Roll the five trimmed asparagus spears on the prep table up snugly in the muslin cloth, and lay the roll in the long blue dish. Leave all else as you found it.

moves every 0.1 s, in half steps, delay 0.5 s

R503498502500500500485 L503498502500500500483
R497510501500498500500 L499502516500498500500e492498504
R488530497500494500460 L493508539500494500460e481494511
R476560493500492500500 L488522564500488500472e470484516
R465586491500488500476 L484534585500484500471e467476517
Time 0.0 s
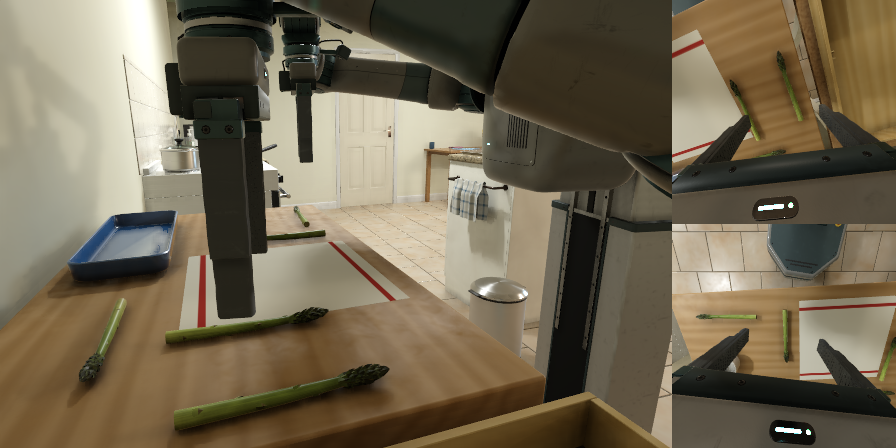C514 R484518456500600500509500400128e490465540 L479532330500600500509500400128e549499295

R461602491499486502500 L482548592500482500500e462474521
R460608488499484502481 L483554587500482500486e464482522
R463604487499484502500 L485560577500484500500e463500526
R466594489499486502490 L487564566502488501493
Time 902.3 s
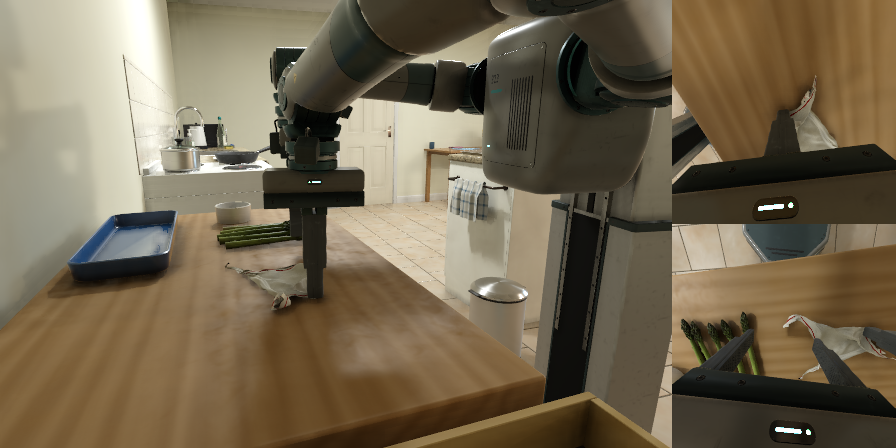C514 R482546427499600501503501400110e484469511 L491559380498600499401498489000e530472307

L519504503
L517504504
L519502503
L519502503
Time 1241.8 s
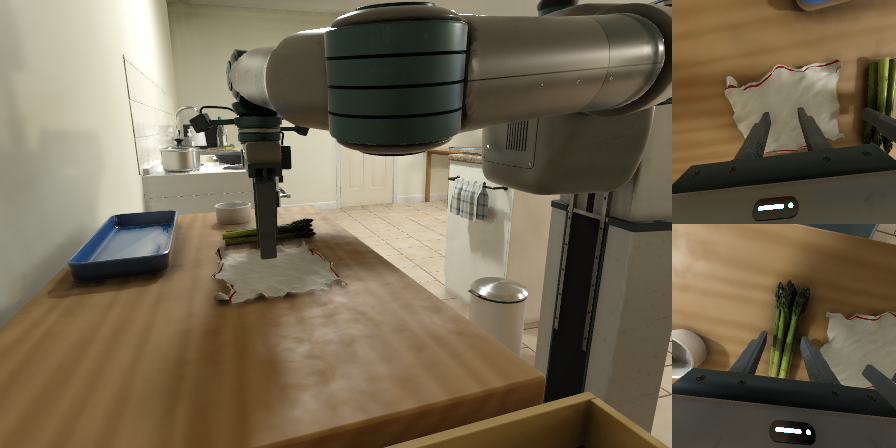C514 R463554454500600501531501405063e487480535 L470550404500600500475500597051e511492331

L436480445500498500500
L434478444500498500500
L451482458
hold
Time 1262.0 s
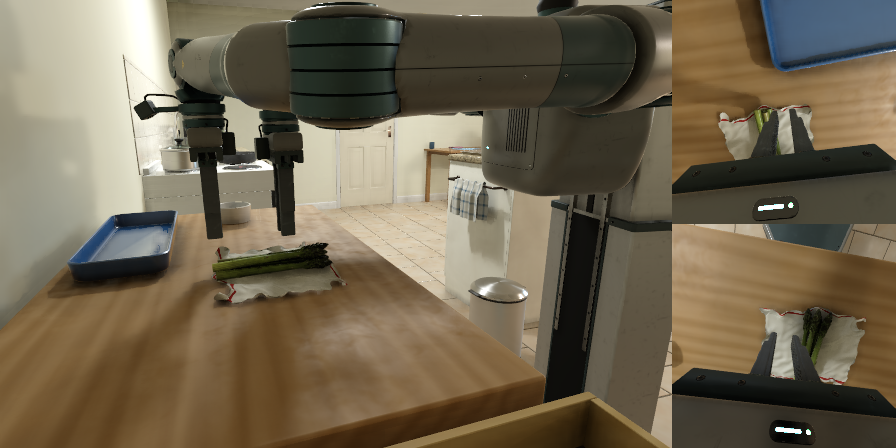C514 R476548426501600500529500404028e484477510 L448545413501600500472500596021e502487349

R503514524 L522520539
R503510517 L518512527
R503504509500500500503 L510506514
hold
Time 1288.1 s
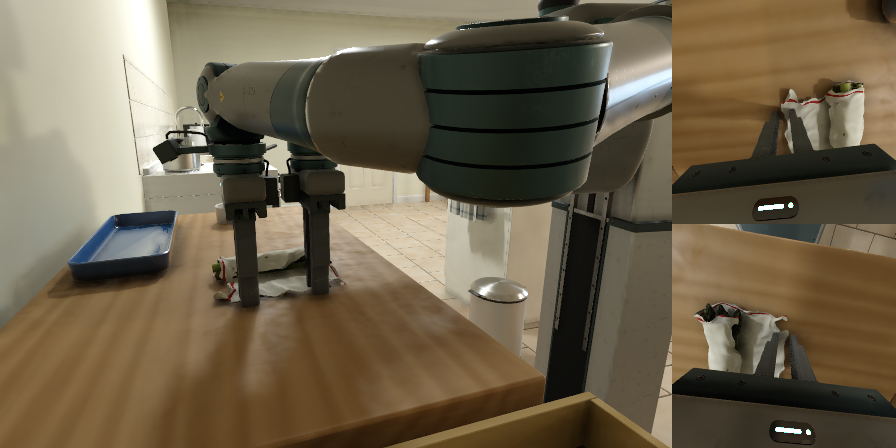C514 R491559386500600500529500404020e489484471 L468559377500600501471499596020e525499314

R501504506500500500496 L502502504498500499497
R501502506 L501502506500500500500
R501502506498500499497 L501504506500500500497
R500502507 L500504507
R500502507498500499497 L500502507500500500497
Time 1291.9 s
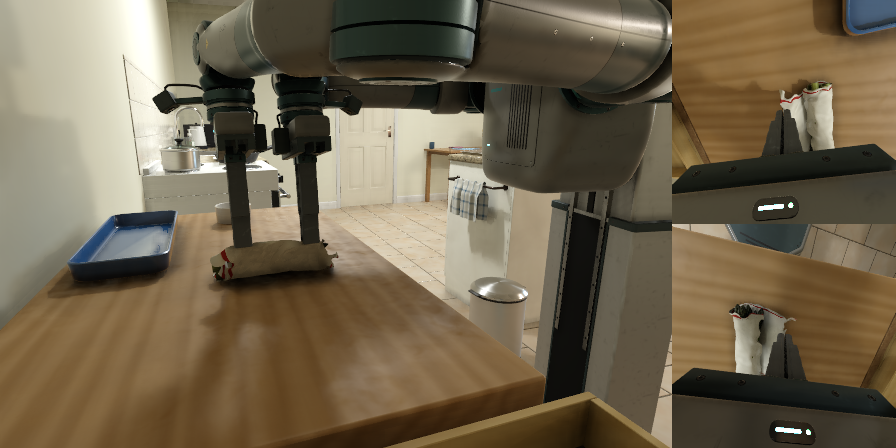C514 R488543395505599484529483406002e485479489 L465542387506599484472517594002e512480329

R496496528488500497500 L492494533489500498500e479476560
R497498519 L497496522e486484543
Le492494523
hold
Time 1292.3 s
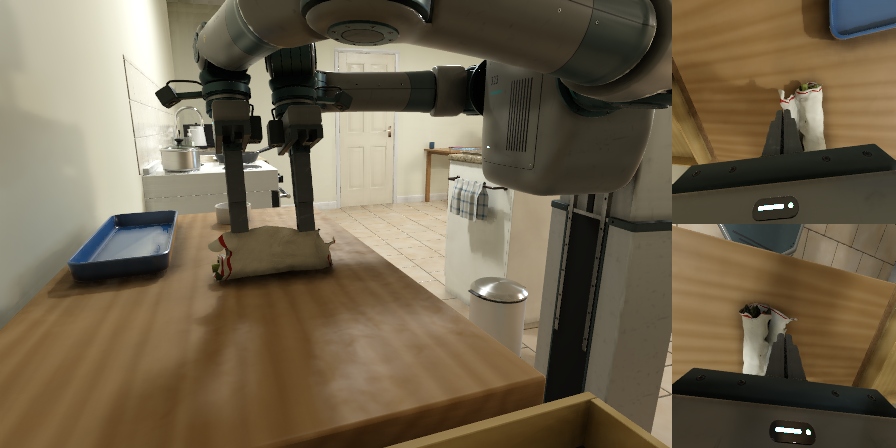C514 R487540400507597476528475407002e484481500 L463539393508597475472526592002e506470339

hold
hold
hold
hold
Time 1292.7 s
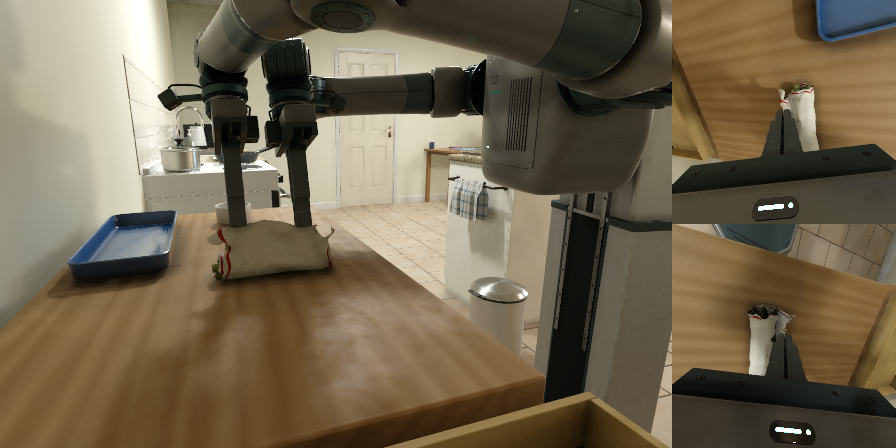C514 R486540404509595470527468409002e483484508 L461538398510595470473532591002e503465349

L502498501
L501498498
hold
L501498498498500499500
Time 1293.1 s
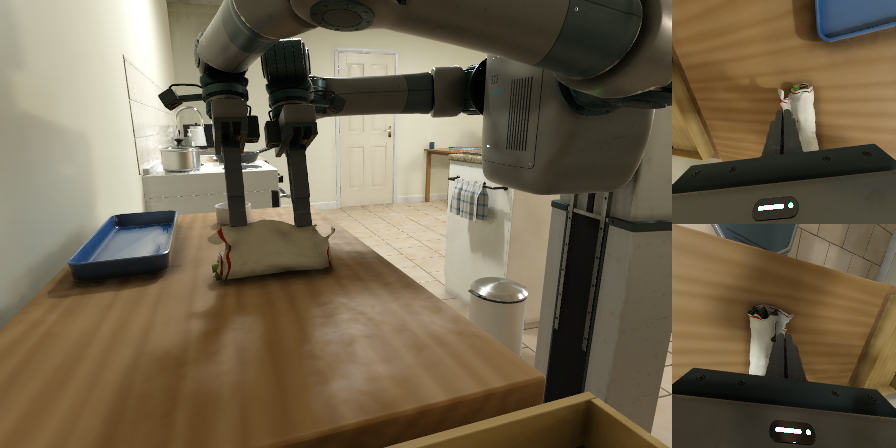C514 R485540404509595470527468409002e483484509 L461538398509595470473531591002e503465349

L502498501
hold
hold
hold
hold
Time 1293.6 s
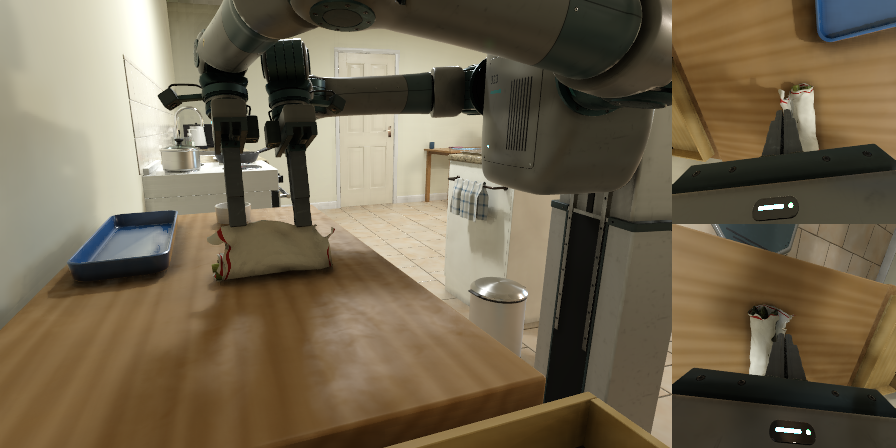C514 R485540404509595470527468409002e483484509 L461538398509595470473531591002e503465349

hold
hold
hold
hold
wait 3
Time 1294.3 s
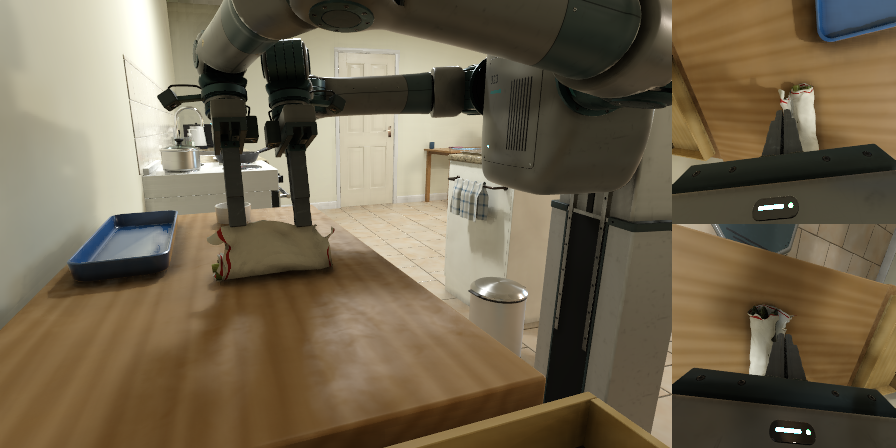C514 R485540404509595470527468409002e483484509 L461538398510595469473532591002e503465349

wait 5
R502500508496500499500 L504500508497500501500
R501500517491500499500 L504500515493500500500e493488529
R498502525489500498500 L503502524491500499500e488482547
R497502529488500497500 L498502528489500498500e486482558
R496504528488500497500 L497506529488500497500e486496558
R496504524488500497500 L496506528488500497500e484504559
R496506521488500497500 L495508526488500497500e485502562
R498506518488500497500 L496510521487500498500e488498562
R499508516488500497500 L497510519487500498500e489496563
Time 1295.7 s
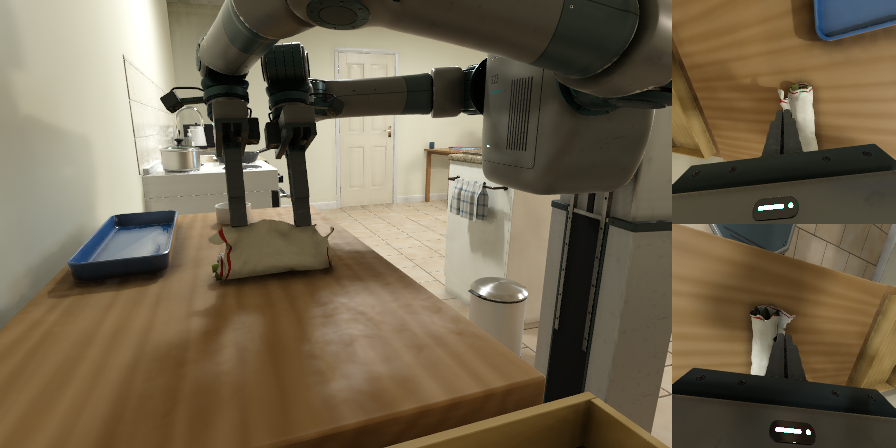C514 R485540406510594466527465410002e484486513 L461538400510594467473535590002e502463353

R499510516486500496500 L497510519487500498500e491500561
R498510513486500496500 L496512517488500497500e489506563
R499510512486500496500 L497514515486500496500e490518558
R501510510486500496500 L497516515486500496500e491524557
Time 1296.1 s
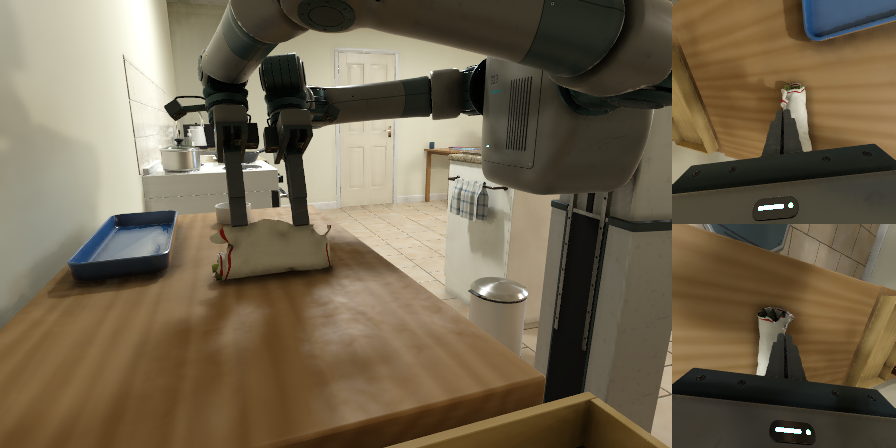C514 R484541411512591460526458413002e485490521 L460540405512591461474541587002e499462362

R502510508488500497500 L498514513488502497500
R501508506 L502508508491500499500
R501504503496500499500
hold
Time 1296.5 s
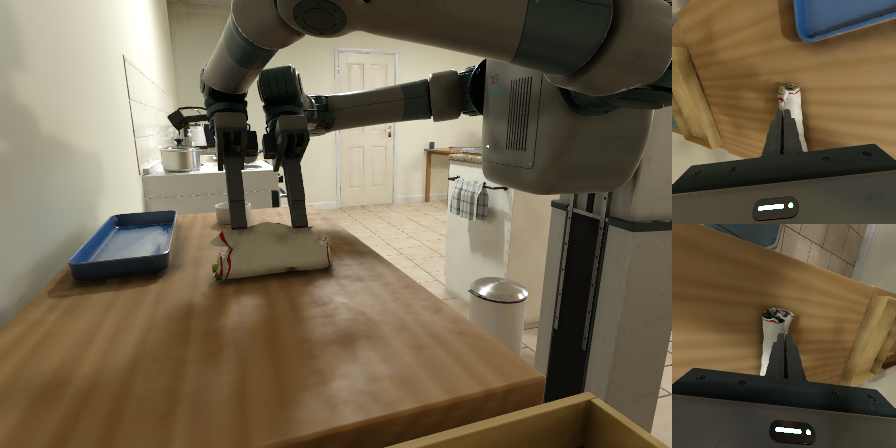C514 R483543413514587453525451416002e487495528 L459542408514587454474548584002e498461372

hold
hold
hold
hold
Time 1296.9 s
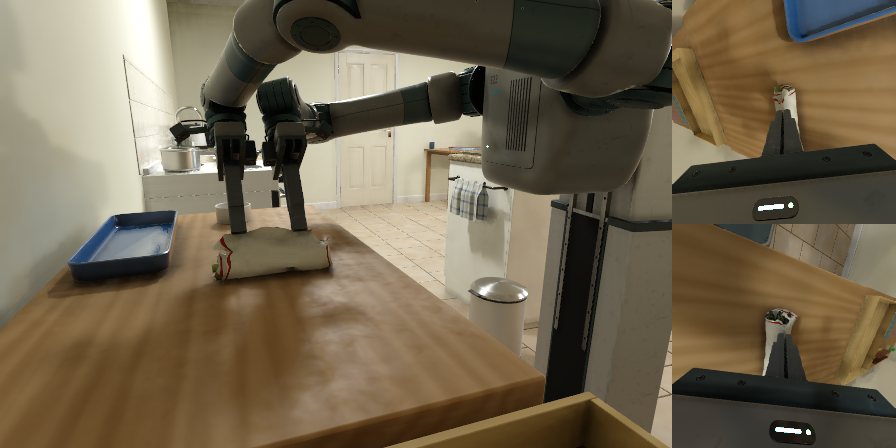C514 R483545415516583447524445420002e488499533 L458544410516584447476555580002e496464380

R504498498
R503498495 L502500497
hold
hold
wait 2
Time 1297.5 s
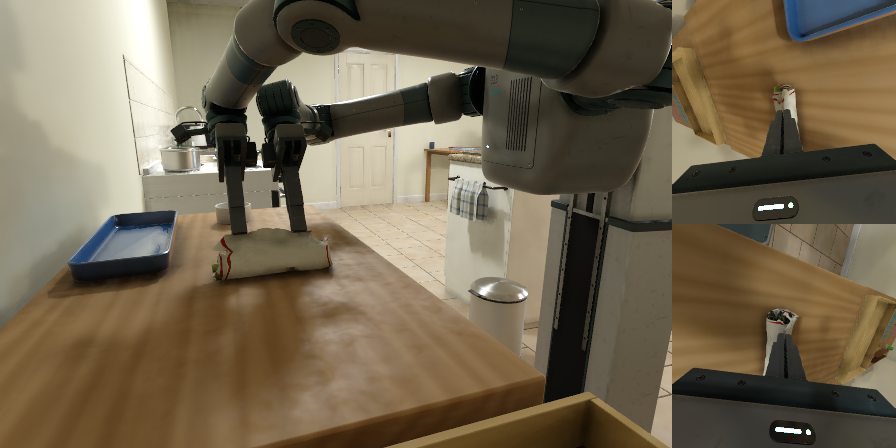C514 R483545415516583446524444421002e489500534 L458545410516583447475555579002e496464380

hold
hold
hold
hold
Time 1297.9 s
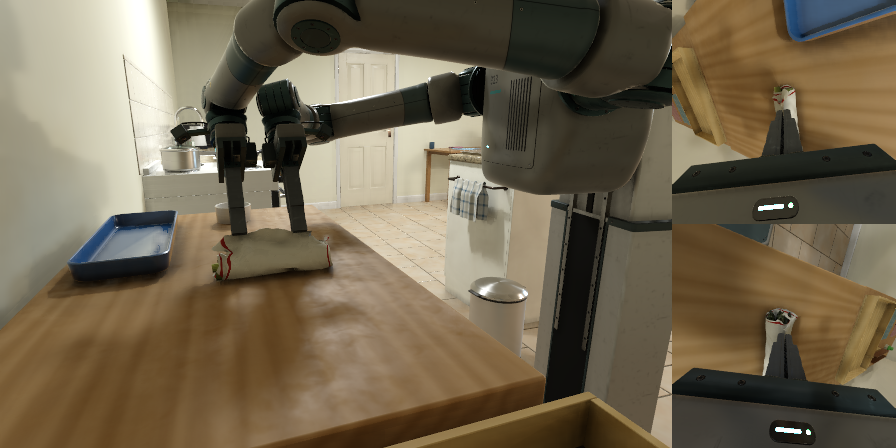C514 R483545415516583447524444421002e489500533 L458545410516583447475555580002e496464380

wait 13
R502500501496500499500 L502504501497500498500
R499504504494500498500 L501510506494500498500
R500508507492500497500 L500514507492500497500
R500510507492500497500 L500514507491500499500
R501510506492500497500 L501516506491502499500
R502508504491500499500 L502516504491502499500
R502508501491500499500 L502516501491500499500
R503508502491500499500 L502514501492500497500
R503504499494500498500 L503510499494500498500
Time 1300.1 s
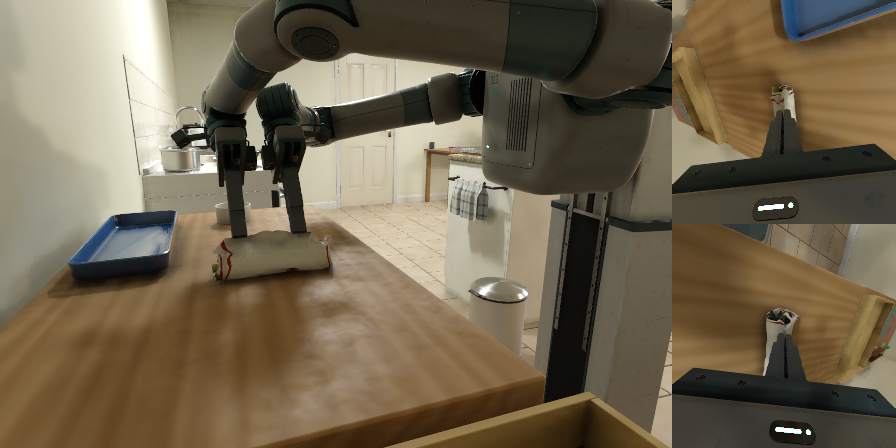C514 R483546415517581444523442422002e489502535 L458546411517582445476558578002e496466383

hold
hold
hold
hold
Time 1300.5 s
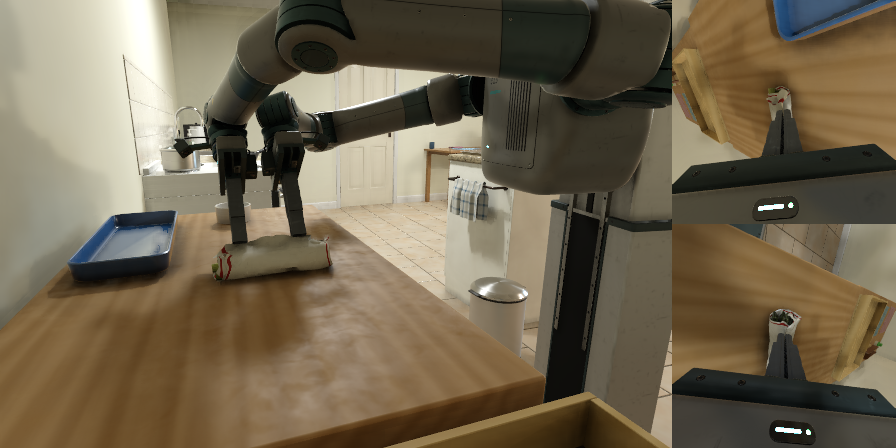C514 R482548416518578440523438425002e491505538 L458549412518579441477562575002e496469388

hold
hold
hold
hold
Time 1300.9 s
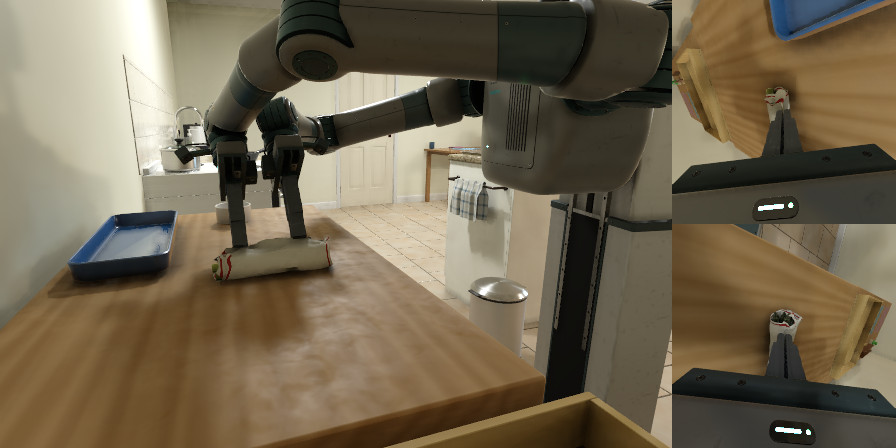C514 R483549416518577438522436427002e492507539 L458551412518577439478564573002e495471390

hold
R502500501498500499500 L503500499498500499500
R501502503497500498500 L503504499
R499504504496500499500 L503508499496500499500
R499504504494500498500 L503508499494500498500
R501504503494500498500 L501508498494500498500
R501506503494500498500 L502506497494500498500
L502504497
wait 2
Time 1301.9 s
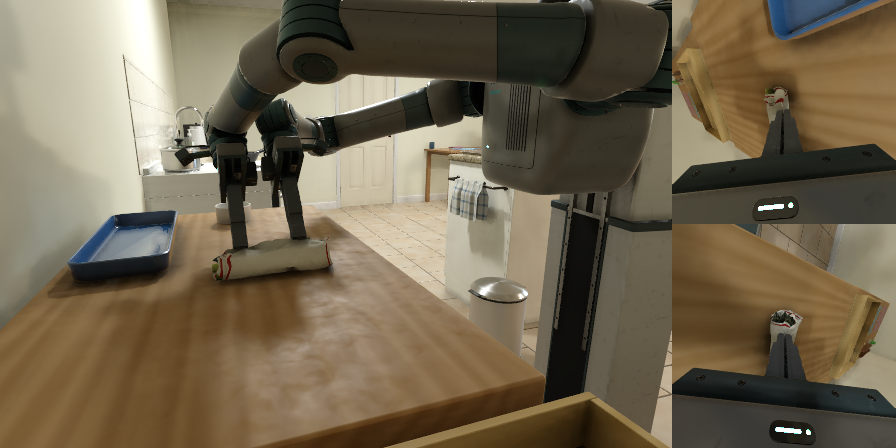C514 R482549417519576437522434428002e493508540 L458552412519576438478565573002e495472391

hold
hold
hold
hold
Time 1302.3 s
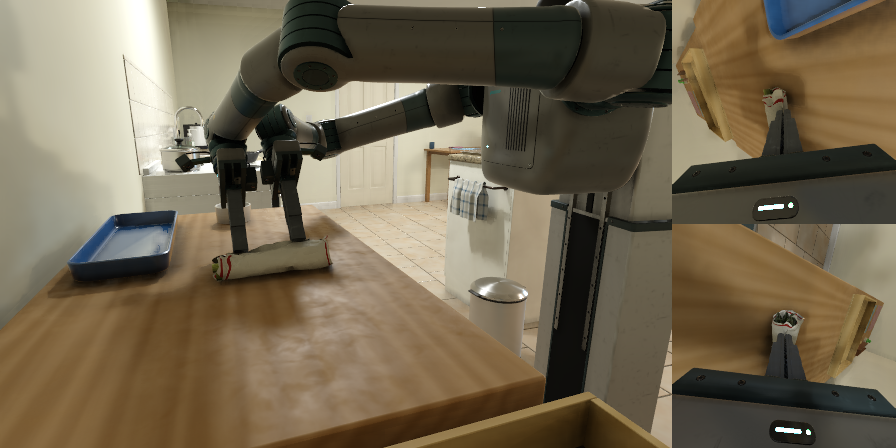C514 R482550418520573435521432430002e494511542 L458553412520574435479568570002e495474393

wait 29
R503500499 L504500498
R503500499498500499500 L504502498497500501500
R503502499 L505504496
R503502499497500501500 L505506496
R503502499497500501500 L503504495498500499500
R503502499 L504504493
hold
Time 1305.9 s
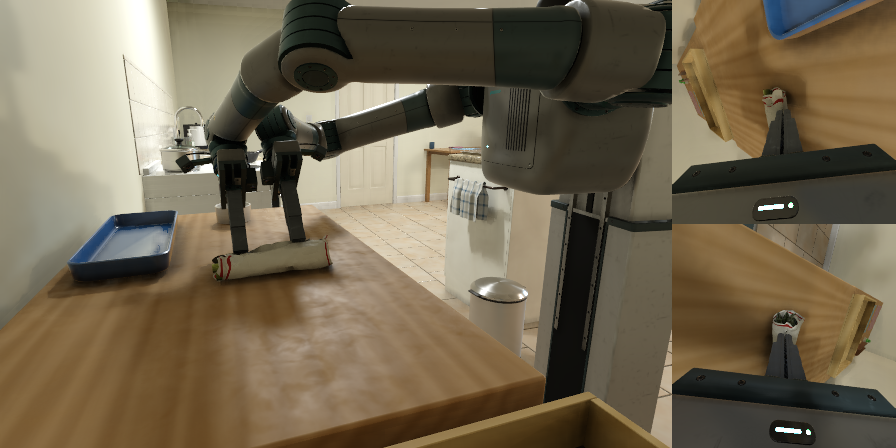C514 R482550418520573435521432430002e494511542 L458553412520573435479568570002e495474393

hold
hold
hold
hold
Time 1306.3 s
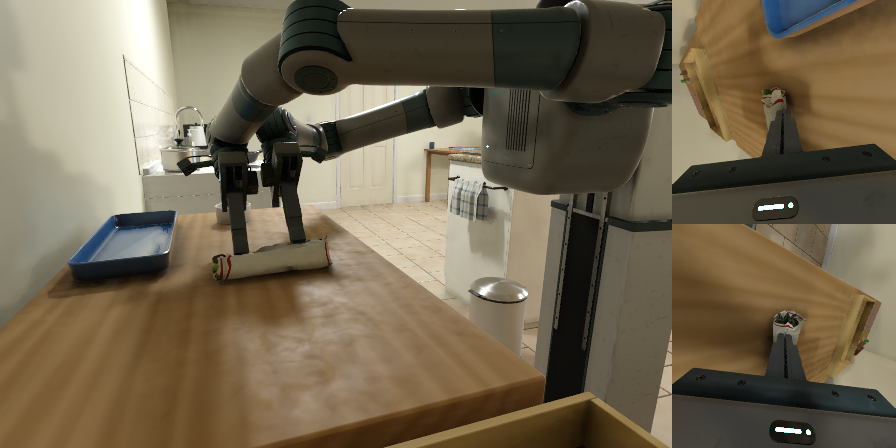C514 R482551418520572434521431431002e495512543 L458554412520573434479569569002e495475394

hold
R503498499500500500514 L501498498500500500514
R503498499500500500507 L501498498500500500507
hold
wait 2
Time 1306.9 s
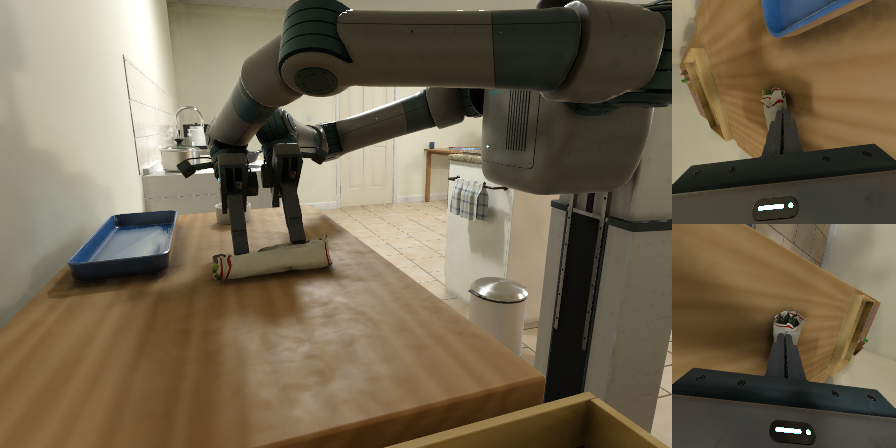C514 R482551418520572433521430431002e495512543 L458555411520572434479569569002e495475394

hold
hold
hold
hold
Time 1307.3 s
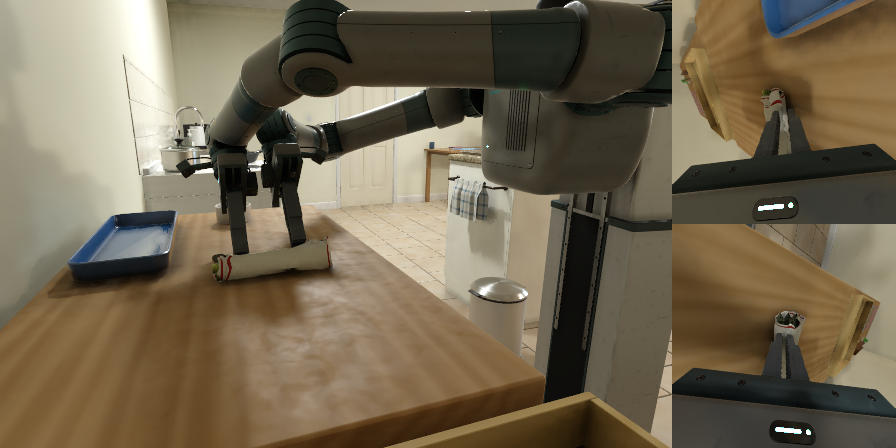C514 R482551418520572433521430431008e495512543 L458555411520572434479569569016e495476394

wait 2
R501498498
R500496500 L502496501
R499494502 L501492503
R498490506 L500490507
R499488509 L499486509
R499484512 L498484511
R498482513 L498482513
R498480513 L498482513e502496526
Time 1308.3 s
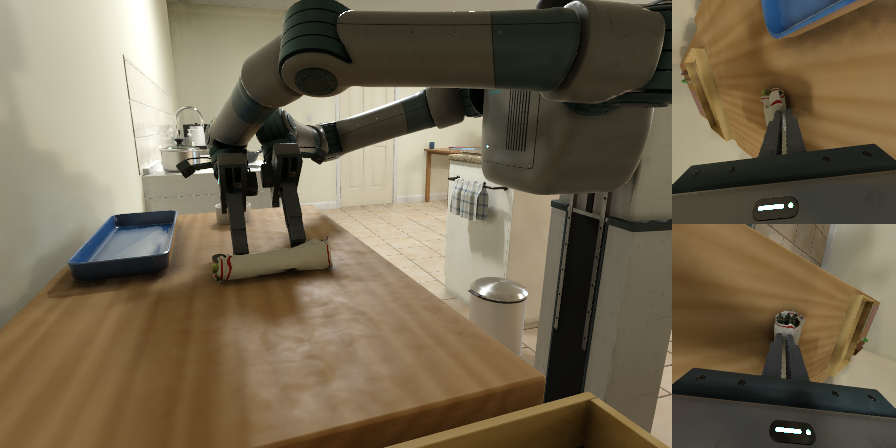C514 R482551418520572433521430431008e495512543 L458555411520572434479569569008e495476394

R497480515 L500482514
R499480516 L498482513
R499484512 L498484511
hold
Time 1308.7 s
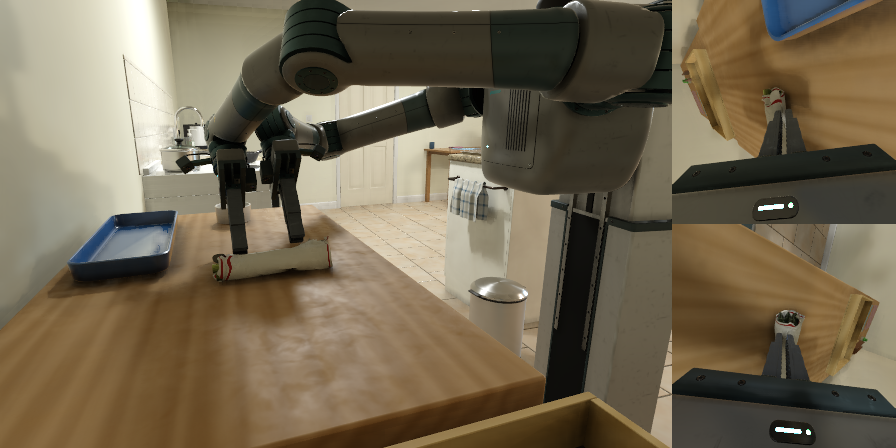C514 R481549420520572433521430431008e495511544 L457553413520572434479569569008e495475396

L502494501
hold
hold
hold
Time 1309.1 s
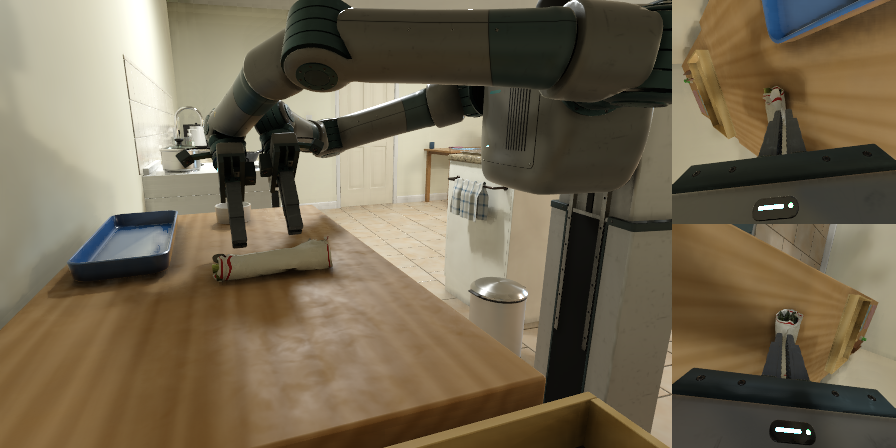C514 R481546423520572433521430431008e496510546 L457550416520572434479569569008e496474399

R503498499 L502496497502500501504
R502496501504500501500 L499486497509500504500
R502496501508500503500 L496474495520500506504e499460461
R502494501511500502500 L496468492526500508500e500452442
R503494499512500503500 L495466489531500508504e502452429
R502494501512500503500 L496468488531500508500e503460423
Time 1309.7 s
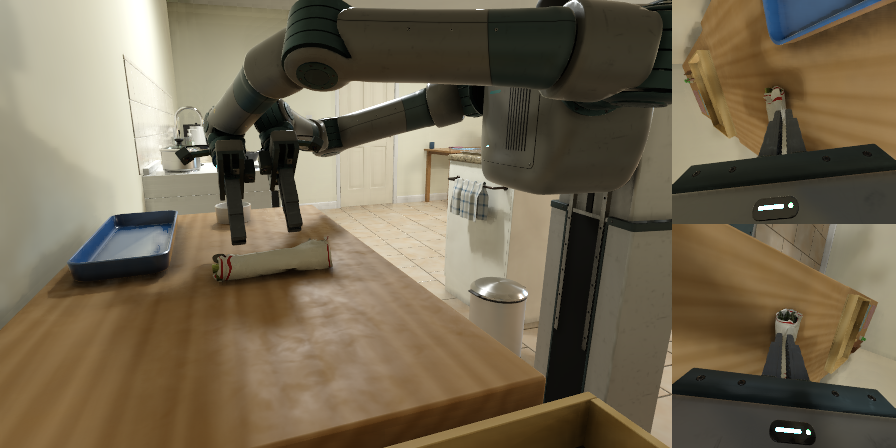C514 R480545423520572433521430431008e496509547 L456549417520572434479569569008e496473400

R502496501512500503503 L496468485531500508505e506464420
R502496501512500503503 L497472479531498508500
R500496500514500504497 L499470473531498508505
R501498498516500506500 L503472463529496510500
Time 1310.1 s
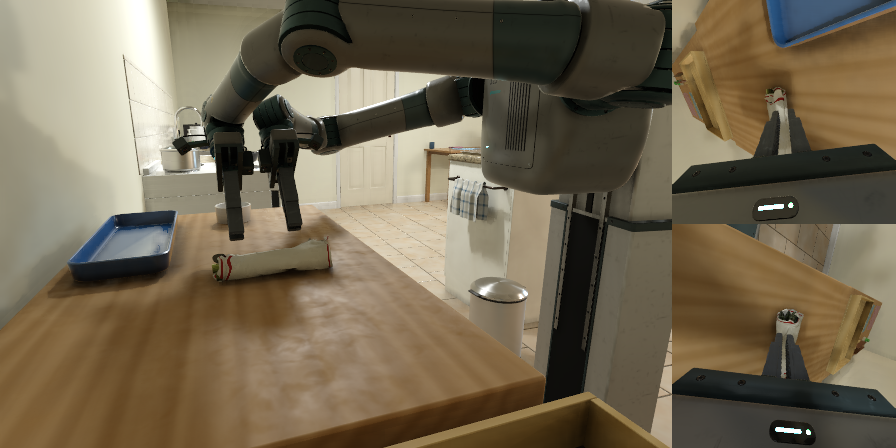C514 R480545424519574436522433429008e495507546 L455546416518578440477563575016e496467394

R501498498516500506500 L504472455529496510505
R499496497514500504500 L506474448528496509500
R499498497514500504500 L508476445529498507505
R499498497514500504500 L511480445529498507500e536496389
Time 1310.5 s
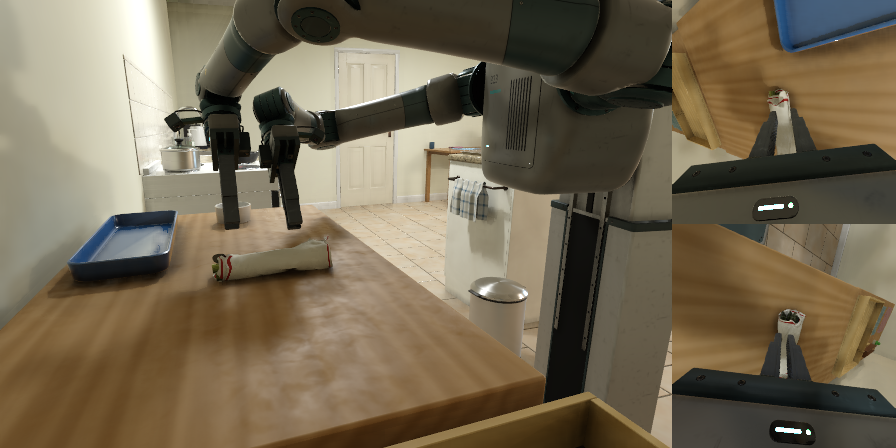C514 R480545424518579441523438425011e493503544 L454541414513588455475547584025e497460380

R498498499514500504504 L512482446528496509504e539496394
R497498498514500504504 L516484448522486507500
R497498498512500503491 L519486450514474507503
R495500497511500502500 L522490452509466504500
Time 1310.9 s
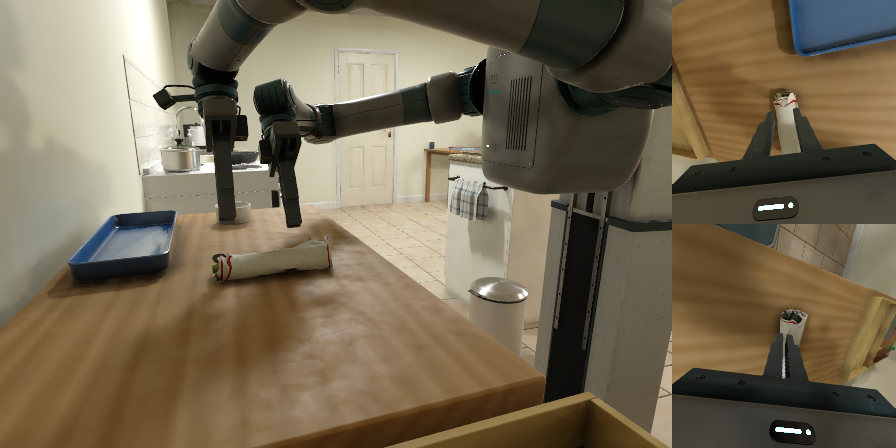C514 R480544424516584448524446420006e491499540 L455537407508595470470531590035e501456361

R492502497509500504500 L524494453507464504503
R489502495509500504500 L526494455507462504500
R488500492509500504500 L528494454507462504503
R488502492511500502500 L529492452507462504500e536496447
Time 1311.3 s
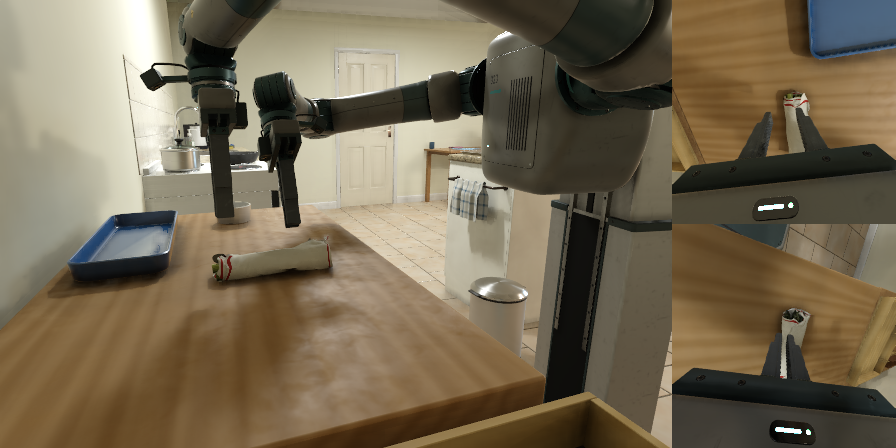C514 R479544424514588455526453416009e489496536 L456534398504599486467515593044e508455343

R488502492511500502500 L530492455507464504504
R487502494509500504500 L529494460505464503500
R486502496509500504500 L531496465507462504503
R486502496509500504500 L527494470507462504500
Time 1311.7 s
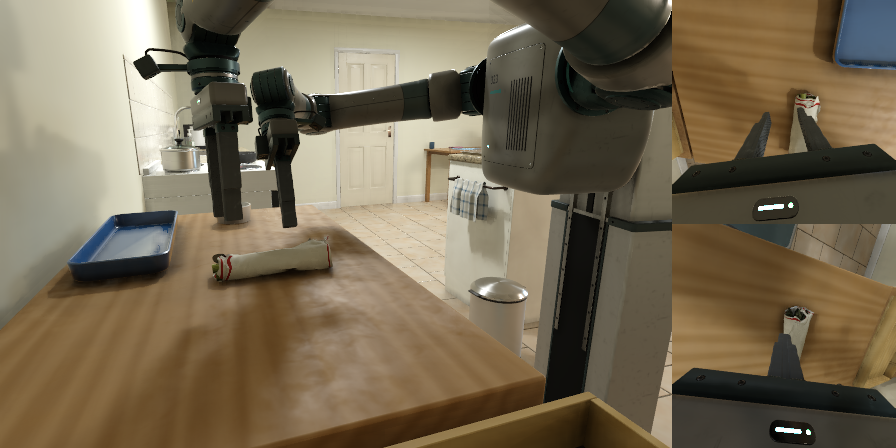C514 R478545423512591460526458413000e487493532 L460533390503600492448509585050e514455332

R489502495508500503500 L528494473507462504500
R491502496506500502500 L526492476503460502500
R491502496 L523494479503458499503e522496478
R491502496503500502500 L524494482501456498500e518494483
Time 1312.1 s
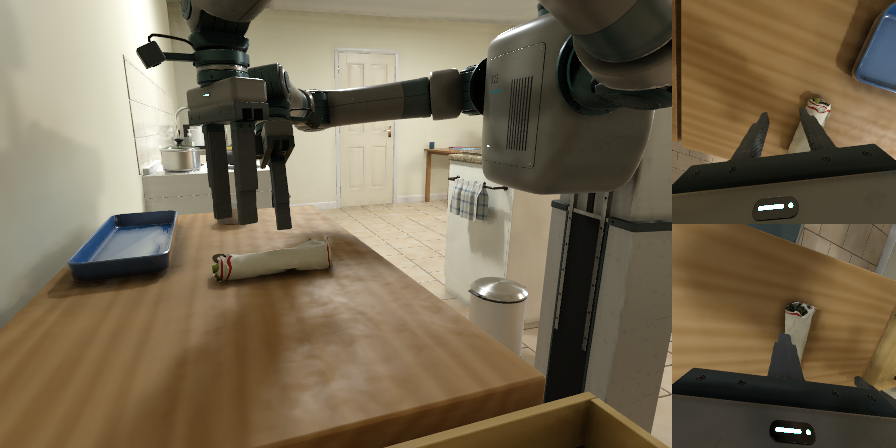C514 R475545421511593466527464411000e486491527 L465532382502600496431504572057e520454322

R491502496 L524496482500454500500e517494485
R493502496503500502500 L525494481500454500500e518496483
R493500496 L525494481500454500503e517496485
R493500496 L526496483500454500500e516496487
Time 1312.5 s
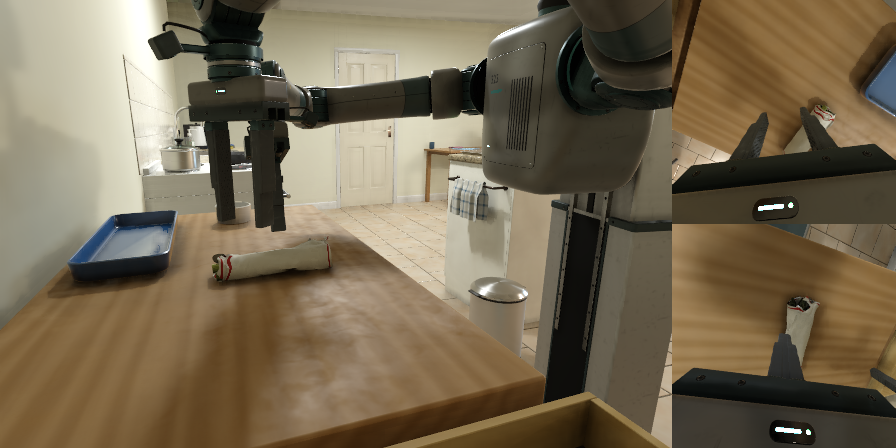C514 R473546420509595470528469409000e485489523 L469531377499600500416500554060e527454315

R492502494502500501500 L524496485500454500500e515496488
R492504497 L524496489500454500500e514494490
R492504497502500501500 L523496491500454500503
R492504497502500501500 L523496494500454500500
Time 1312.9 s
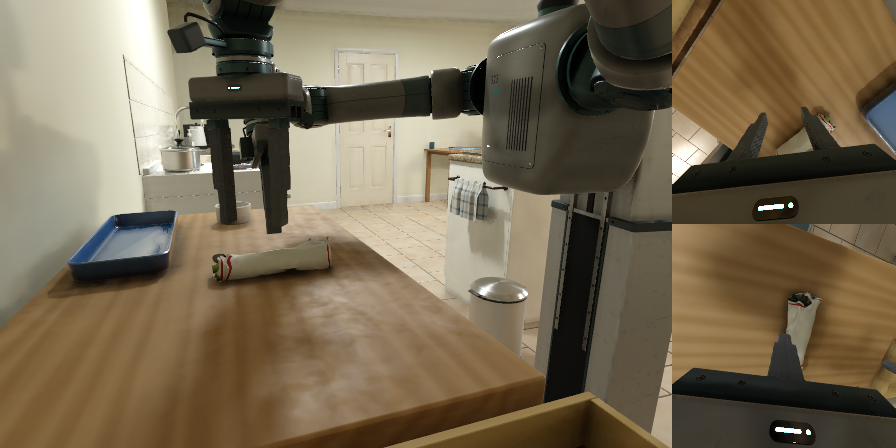C514 R471547419509596472528471409000e485489521 L473531374499600500405499530063e531453311

R492504497503500502500 L523496494500454500500
R492504497 L524496497501454498500
R494504498 L523496498499456497500
R497502501502500501500 L516496501498468499500
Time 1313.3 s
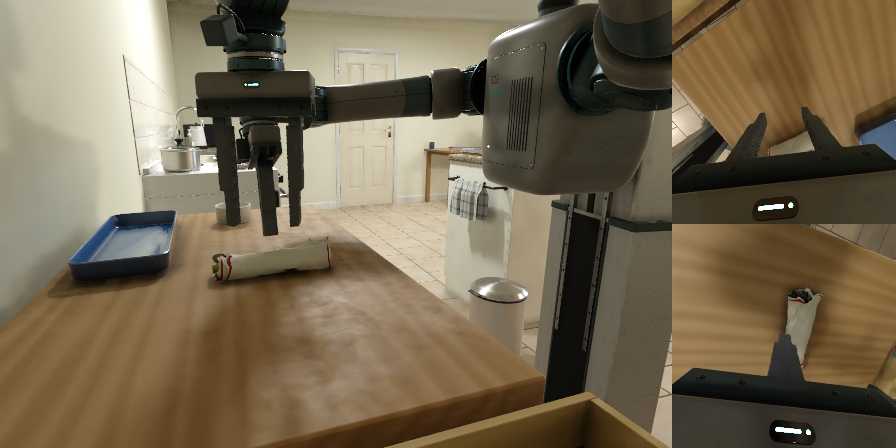C514 R470547418508596473528472408000e484489519 L476530371499600500400499503066e534452308

L511498502500484500504
L505498503500494500500
hold
hold
